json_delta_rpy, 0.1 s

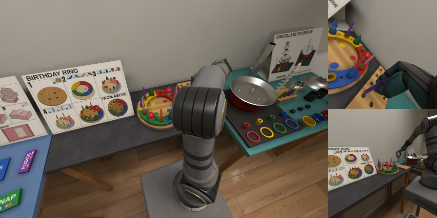R 447 -179 146, 1 -1 -100, 100 6 1, 2, tips 12 29 104, 18 45 106, 3 43 103. Base. Camera 12 134 617, 60 -20 -78, -32 -95 0

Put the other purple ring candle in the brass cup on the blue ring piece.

{"arm": {"position": {"x": -6.7, "y": 15.8, "z": 0.5}, "rotation": {"roll": 0.1, "pitch": -0.1, "yaw": 2.0}, "grip": 0.00}}
